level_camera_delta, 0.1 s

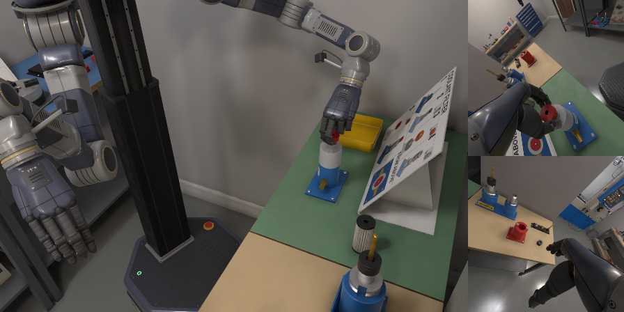R -312 508 457, 0 100 0, 65 0 -76, 96, tips 15 -12 123, 21 106 124, 4 106 125, -13 107 122, -28 104 102. L 219 657 883, 0 100 1, 56 0 83, 30, tips 16 -25 124, 24 -69 125, 7 -70 125, -10 -40 59, -21 -40 54. Base. Camera 838, -5 63 78, 100 7 0

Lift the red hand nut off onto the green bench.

R500500500500500500500 L501500500500452500485t501481494i499511497m499512496r500499497l500500499 B500500500
